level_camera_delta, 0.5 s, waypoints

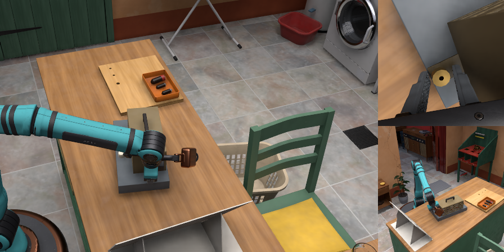R -76 1243 1076, -5 97 25, -2 -25 97, 34. Base. Camera 1312, 4 67 74, 100 -5 0

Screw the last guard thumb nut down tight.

R500500500505398473500 B500500500
